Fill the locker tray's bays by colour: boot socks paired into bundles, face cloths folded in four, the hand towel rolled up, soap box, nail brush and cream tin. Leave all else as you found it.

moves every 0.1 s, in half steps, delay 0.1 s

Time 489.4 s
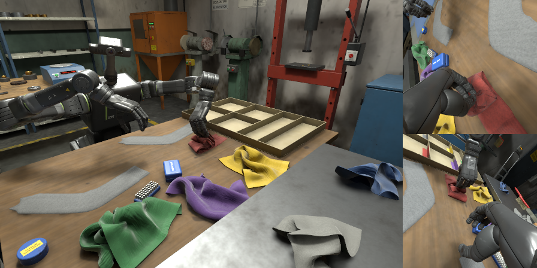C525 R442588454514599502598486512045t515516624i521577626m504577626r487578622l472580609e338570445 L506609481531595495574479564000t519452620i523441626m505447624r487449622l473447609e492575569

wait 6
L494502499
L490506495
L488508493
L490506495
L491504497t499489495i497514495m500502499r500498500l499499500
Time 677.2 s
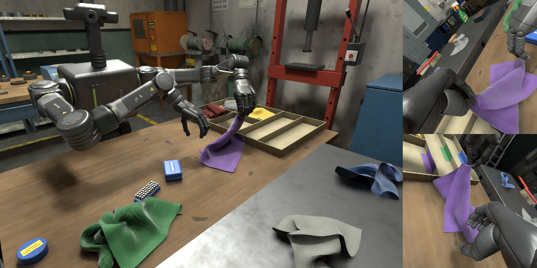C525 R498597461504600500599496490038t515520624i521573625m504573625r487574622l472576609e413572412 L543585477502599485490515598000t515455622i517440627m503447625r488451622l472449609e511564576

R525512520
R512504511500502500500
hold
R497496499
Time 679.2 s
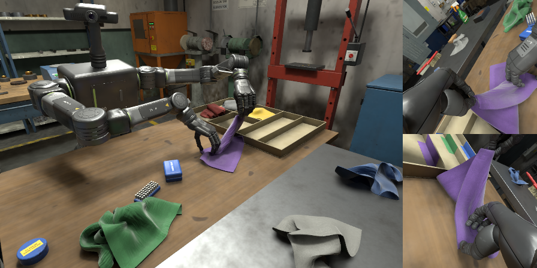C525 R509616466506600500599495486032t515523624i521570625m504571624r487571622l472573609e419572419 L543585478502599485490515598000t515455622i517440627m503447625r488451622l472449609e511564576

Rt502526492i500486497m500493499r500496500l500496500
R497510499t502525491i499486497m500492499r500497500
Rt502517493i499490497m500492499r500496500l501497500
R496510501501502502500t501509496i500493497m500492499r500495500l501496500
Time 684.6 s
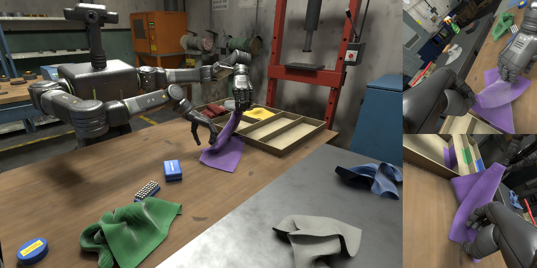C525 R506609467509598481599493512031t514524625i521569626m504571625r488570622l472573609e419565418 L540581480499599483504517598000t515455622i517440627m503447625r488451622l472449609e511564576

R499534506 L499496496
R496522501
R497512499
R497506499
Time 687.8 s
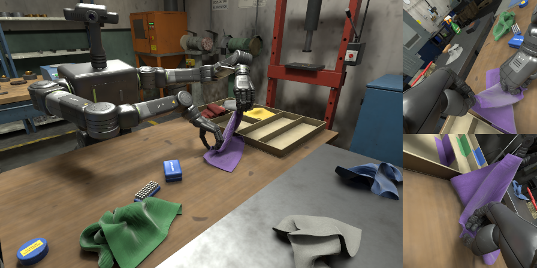C525 R513617470505599484600494498006t516542620i521561624m504565624r488565621l472566609e425570426 L541581479499599483504517598000t515455622i517440627m503447625r488451622l472449609e512563575

Ri500489497m500495499r500496500
R499502498t503513495i500488497m500495499r500496500l500496500
Rt503514494i500487496m500495499r500496500
R500502500t503516494i499487496m500494499r500496500l500497500
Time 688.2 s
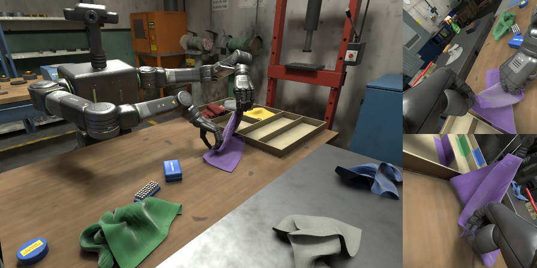C525 R514617469506598483600494498002t515543620i521559624m504561623r488561622l472562609e425570426 L541581479499599483504517598000t515455622i517440627m503447625r488451622l472449609e512563575

R500504500500500500500t503517492i499486495m500494498r500496500l500497500
R500504500m500493498r500496500
Rt503518492i500485495r500496500l500497500
R500504500500500500500
Rm501493498
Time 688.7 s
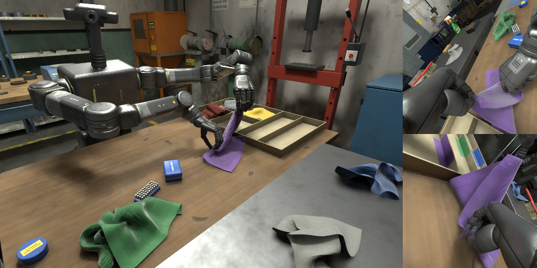C525 R514617470506598483600493498001t515543621i521558625m504559624r487557622l472558609e425570427 L541581479499599483504517598000t515455622i517440627m503447625r488451622l472449609e512563575

Rt503520491i499484494m501492498r500497499l500499500
R497504499l500499500
Rt503521490m500492497r500497499l500498500
Rt503522490i498484494r500497500
hold
Ri498483493m501492496l500499500
Rt503523489m501491496r500497499l500499500
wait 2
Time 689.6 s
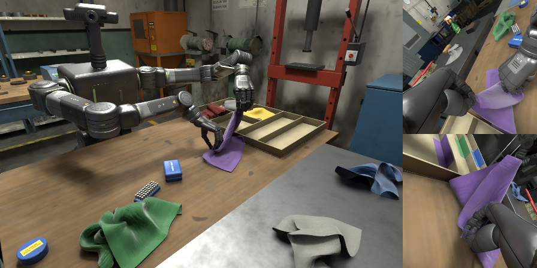C525 R515617470507598483600493498000t515543622i520558625m504557625r487553622l472554609e425570427 L541581479499599483504517598000t515455622i517440627m503447625r488451622l472449609e512563575

R493490497504500499500 L496496501
R492474495508500497500l500499500 L492494503
R491462494509500496500i500482493 L492492505
R488458493509498496500t503516494i500486495m500493498e491482482 L490490507
R485458491508498497500t501508498i500490497m500496499 L488488508499500498500
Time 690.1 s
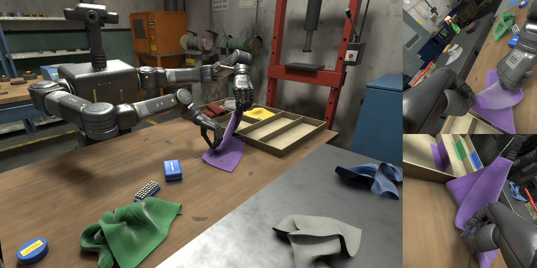C525 R514614469508599487600492498000t515543622i520558626m504557625r487552621l472553609e424569424 L541581479499599483504517598000t515455622i517440627m503447625r488451622l472449609e511563576

R478458488507496496500 L487488509497500499500
R474456486504496495500m500495498r500499500l500499500 L487486509
R471454485503494493500 L485486507497500499500
R471456485503494493500 L487486506497500499500
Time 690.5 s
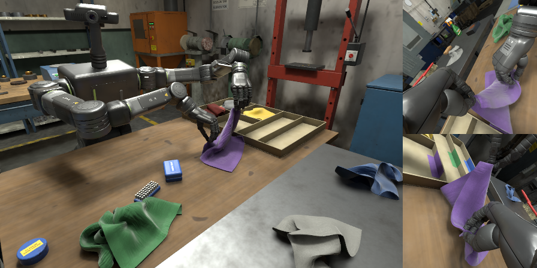C525 R510605467511599493599488499001t515542623i522558626m504558626r487551621l472553609e420566418 L539579481499598482504518598000t515455622i517440627m503447625r488451622l472449609e511563578

R472456482506496494500 L487486509496500501500
R473456484506496494500 L485486507
R474454486504496495500e475482476 L485486507497500499500
R474456486504494495500e476480478 L485486507497500499500
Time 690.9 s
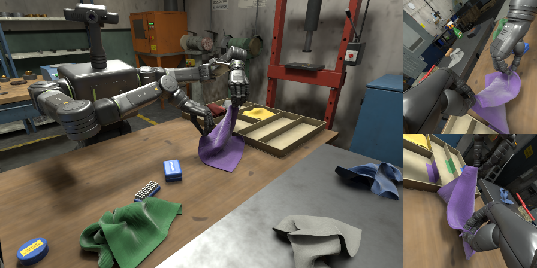C525 R505596464516599496599484502001t515542623i522558626m504557626r487550621l472552609e414563412 L536576483499598479504521598000t515455622i517440627m503447625r488451622l472449609e510562581

R474454486504494495500 L487484509
R473458484505496492500 L487486509497500499500
R473456484505496492500 L487484509497500499500
R471458485504494495500 L485484510497500499500
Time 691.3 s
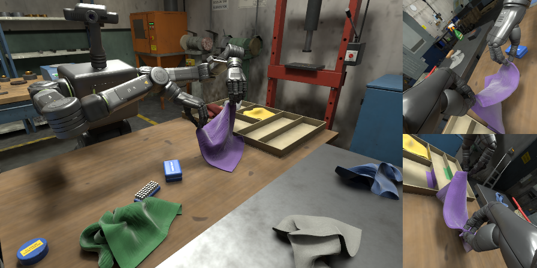C525 R500587461521598499598479505001t515542623i522558626m504557626r487550621l472552609e408560407 L534574484500597477504523597000t515455622i517440627m503447625r488451622l472449609e509562583

R473456489504494495500 L483482511496500501500
R473456491503496493500 L480478513494500502500
R472456494502498492500 L478474514494500502500
R473456496502498492500 L477470515493502500500
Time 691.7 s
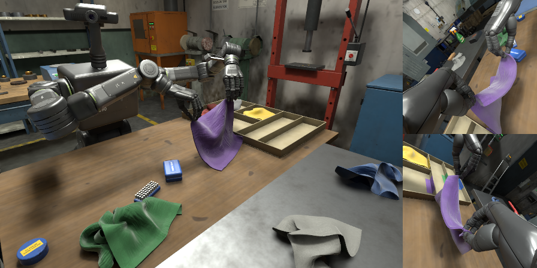C525 R496579459524597503597475508001t516542623i522558626m504557626r487550621l472552609e403558403 L531571486499597475504525597000t515455622i517440627m503447625r488451622l472449609e507561587

R473454499502498492500 L475470516493502500500
R475456502500500493500 L476470518493502500500
R473454503500500493500e483476492 L474468519491502501500
R472456501500498493500 L473468517491502501500
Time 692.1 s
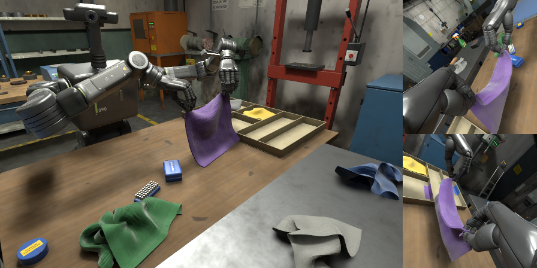C525 R490569458531595504595469509001t516542623i522558626m504557626r487550621l472552609e399555400 L526565490499595469505531595000t515454622i517440627m503447625r488451622l472449609e505561591

R471454500502498492500 L472468516491502501500
R471456500502498492500 L474468515493502500500
R472452501500498493500 L477468515493502500500
R472452501500498493500 L478470517493502500500
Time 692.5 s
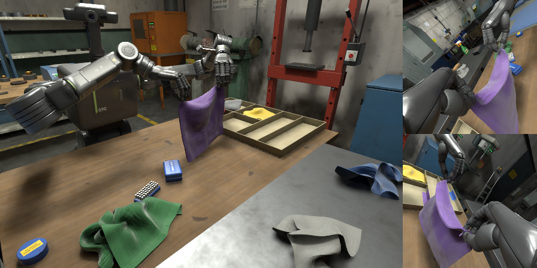C525 R485560458536593505593464510001t516542623i522558626m504557626r487550621l472552609e395552398 L521558493498593463506537593000t516454622i517440627m503447625r488451622l472449609e502560595

R475458502500498493500 L478472517491502501500
R484472501 L485482510
L493492504
R497498499 L497498499
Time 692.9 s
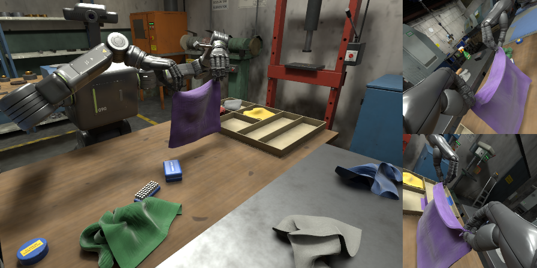C525 R481551459540591505591459511001t516542623i522558626m504557626r487550621l472552609e392549397 L518553496498591459507541591000t516454622i517440627m503447625r488451622l472449609e500559599

L497498499
hold
hold
hold
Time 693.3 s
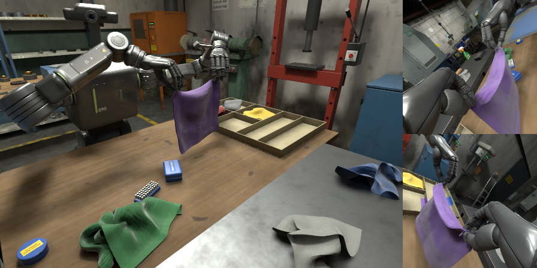C525 R481552459540591505591460511001t516542623i522558626m504557626r487550621l472552609e392549397 L518553496497591459507541591000t516454622i517440627m503447625r488451622l472449609e500559599

hold
hold
hold
L496496501
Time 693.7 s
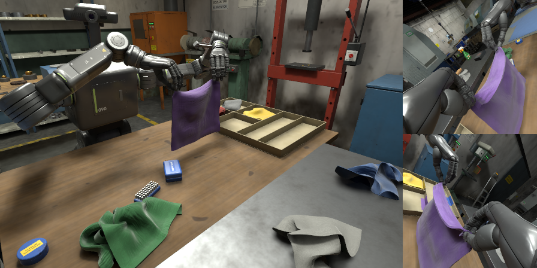C525 R481551459540591505591460511001t516542623i522558626m504557626r487550621l472552609e392549397 L518553496497591459507541591000t516454622i517440627m503447625r488451622l472449609e500559599

hold
hold
hold
hold
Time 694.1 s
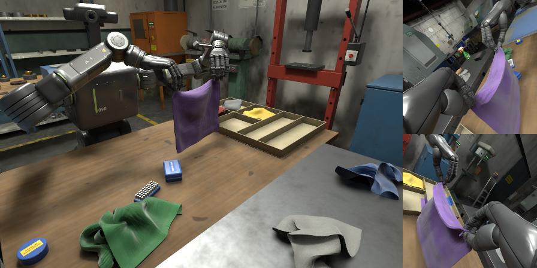C525 R481552459540591505591460511001t516542623i522558626m504557626r487550621l472552609e392549397 L517553496497591459507541591000t516454622i517440627m503447625r488451622l472449609e500559599

hold
hold
hold
hold
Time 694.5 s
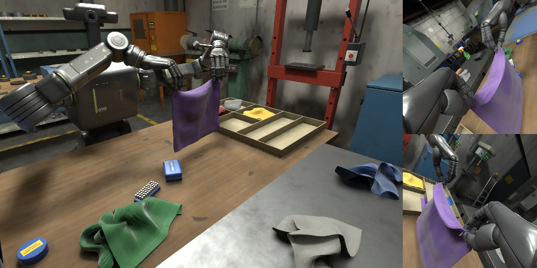C525 R481552459540591505591460511001t516542623i522558626m504557626r487550621l472552609e392549397 L517553496497591459507541591000t516454622i517440627m503447625r488451622l472449609e500559599

hold
hold
hold
hold
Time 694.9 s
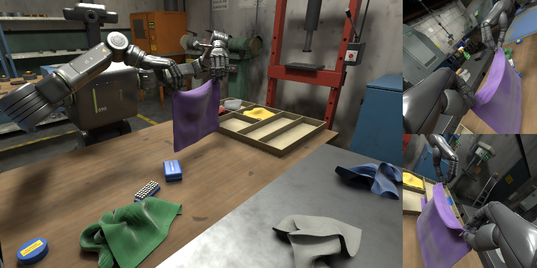C525 R481552459540591505591460511001t516542623i522558626m504557626r487550621l472552609e392549397 L517553496497591459507541591000t516454622i517440627m503447625r488451622l472449609e500559599

hold
hold
hold
hold
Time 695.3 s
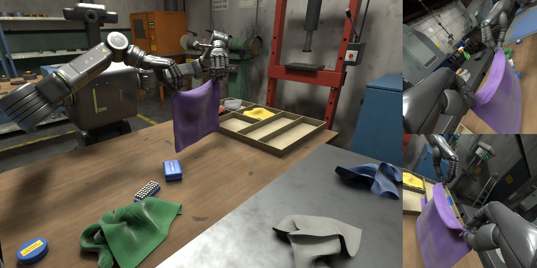C525 R481552459540591505591460511001t516542623i522558626m504557626r487550621l472552609e392549397 L517553496497591459507541591000t516454622i517440627m503447625r488451622l472449609e500559599

hold
hold
hold
hold
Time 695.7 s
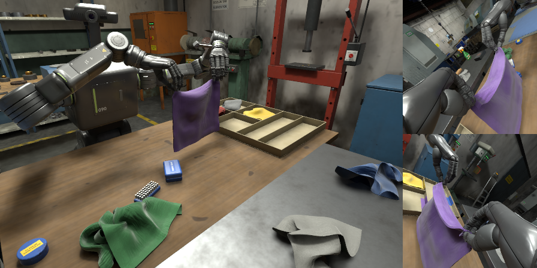C525 R481552459540591505591460511001t516542623i522558626m504557626r487550621l472552609e392549397 L517553496497591459507541591000t516454622i517440627m503447625r488451622l472449609e500559599

hold
hold
hold
hold
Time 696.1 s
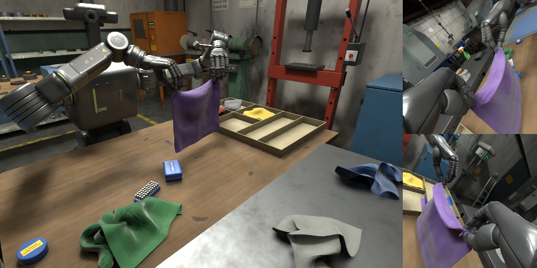C525 R481552459540591505591460511001t516542623i522558626m504557626r487550621l472552609e392549397 L517553496497591459507541591000t516454622i517440627m503447625r488451622l472449609e500559599

hold
hold
hold
hold
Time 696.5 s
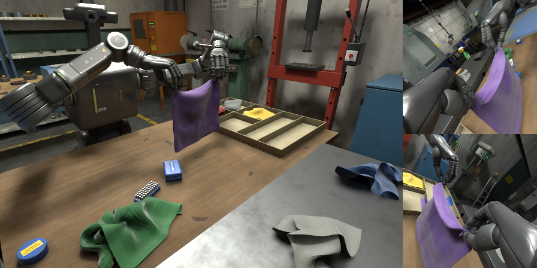C525 R481552459540591505591460511001t516542623i522558626m504557626r487550621l472552609e392549397 L517553496497591459507541591000t516454622i517440627m503447625r488451622l472449609e500559599

hold
hold
L497498499
R496498498 L496498498 B500501500
R496498493 L495498496 B499503500
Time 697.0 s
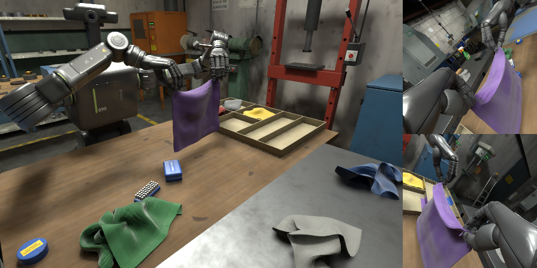C525 R481552459540591505591460511001t516542623i522558626m504557626r487550621l472552609e392549397 L517553496497591459507541591000t516454622i517440627m503447625r488451622l472449609e500559599

R495498492 L495498492 B498504500
R495496492 L493498490 B498505500
R491496489 L492496488 B498506500
R492498484 L492496484 B497507500
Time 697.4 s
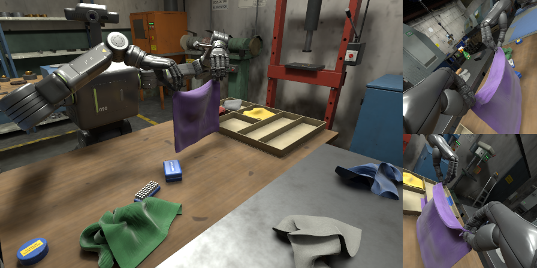C525 R481551459540591505591460511001t516542623i522558626m504557626r487550621l472552609e391549398 L518553496497591459507541591000t516454622i517440627m503447625r488451622l472449609e501559599

R491498482 L491498482 B496508500
R489498479 L488498482 B495510500
R489498479 L489496479 B495511500
R489498476 L489496476 B495512500
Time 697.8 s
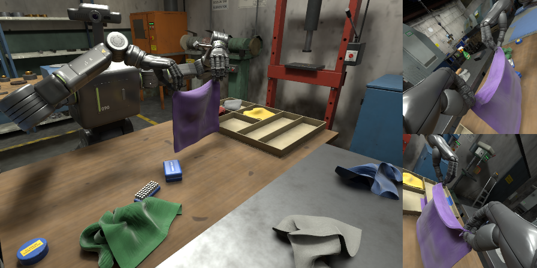C525 R481551458540591505591459511001t516542623i522558626m504557626r487550621l472552609e390550400 L517553496497591459507541591000t516454622i517440627m503447625r488451622l472449609e504559600

R488496474 L488498474 B495512500
R486498471 L487498473 B494513500
R486498471 L486496471 B494514500
R486498471e475504490 L486496471 B493514500
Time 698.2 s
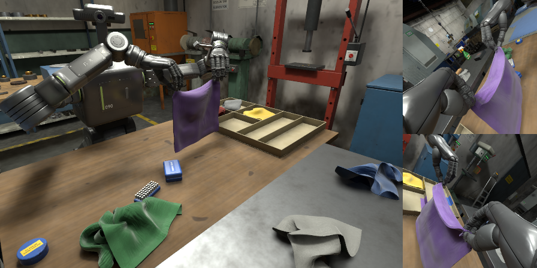C525 R481551458540591505591460511001t516542623i522558626m504557626r487550621l472552609e387552404 L518553496497591459507541591000t516454622i517440627m503447625r488451622l472449609e509560601

R488496470e472502490 L486498471e511494476 B493515500
R484498468 L484498468 B493515499
R485496469 L484494468 B493515499
R485500467 L485498467 B493516500
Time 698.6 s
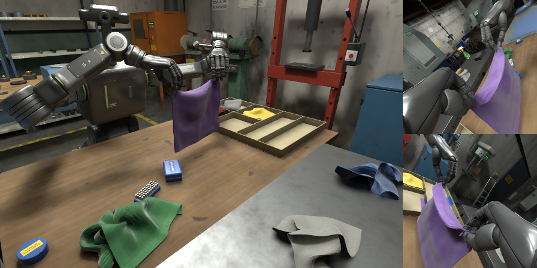C525 R481551459540591505591459511001t516542623i522558626m504557626r487550621l472552609e384552408 L518553496497591459507541591000t516454622i517440627m503447625r488451622l472449609e514559603

R485498467 L485498467 B493516500
R486498468 L486498468 B493516500
R486498468 L485498469 B493515500
R484498468 L485496469 B493515500
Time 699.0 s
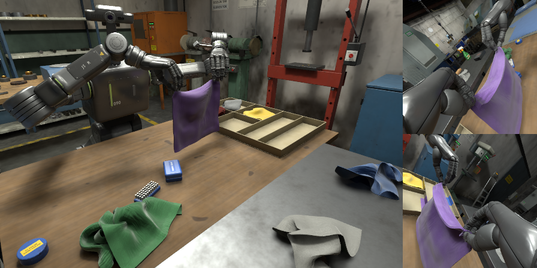C525 R481552459540591505591459511001t516542623i522558626m504557626r487550621l472552609e382554414 L518553496497591459507541591000t516454622i517440627m503447625r488451622l472449609e519558603

R485498469 L485496469 B493515500
R485498469 L485496469 B494514500
R488496474 L487498473 B494513500
R489498472 L489498472 B494513500
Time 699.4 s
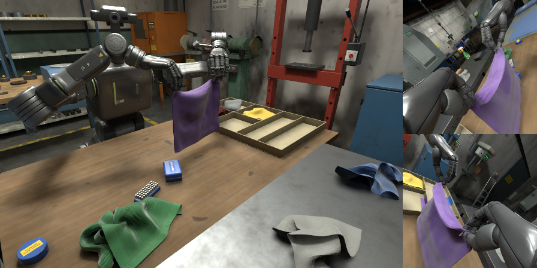C525 R481552458540591505591459511001t516542623i522558626m504557626r487550621l472552609e379556420 L517553496497591459508541591000t516454622i517440627m503447625r488451622l472449609e523558604

R488498474 L488498474 B494513500
R489498479 L489498479 B495512500
R490498480 L490498480 B495510500
R490498480 L491496482 B496509500
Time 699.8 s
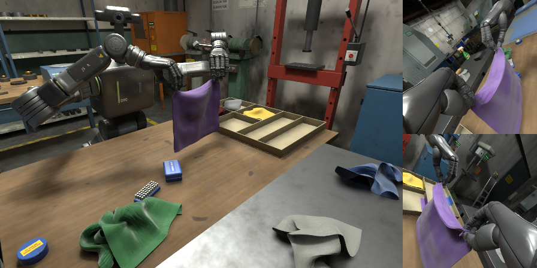C525 R481551459540591505591459511001t516542623i522558626m504557626r487550621l472552609e378557425 L517553496497591459507541591000t516454622i517440627m503447625r488451622l472449609e526558604

R490498480 L491496482 B496508500
R493496485 L493496485e502492492 B497507499
R492498488 L492498488 B497506499
R493498490 L492498491 B498505500
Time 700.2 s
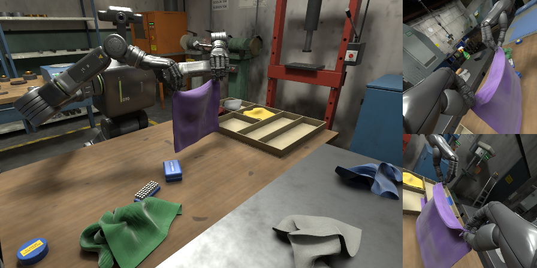C525 R481552459540591505591459511001t516542623i522558626m504557626r487550621l472552609e377558428 L517553496497591459507541591000t516454622i517440627m503447625r488451622l472449609e528557605

R496498493 L496498493 B498504500
L497498495
R496498498
hold
